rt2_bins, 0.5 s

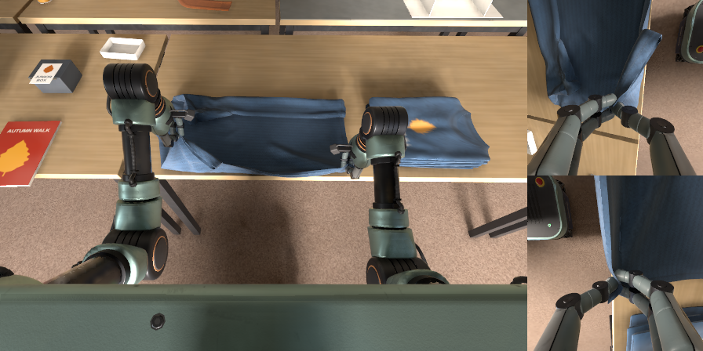R 504 -252 845, 14 0 -99, 99 4 14, 0, tips 0 -4 142, 12 7 145, -12 7 145. L 555 241 936, 28 0 -96, -96 7 -28, 0, tips 0 4 141, 12 -6 144, -12 -7 145. Base. Head 0 60. Camera 120 0 1471, 50 0 -87, 0 -100 0

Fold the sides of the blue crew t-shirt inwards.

0 128 127 130 129 133 123 255 128 128 128 128 128 128 128 128 128 174 126 113 127 133 132 255 128 128 128 128 128 128 128 128 128 128 128 128 128 128
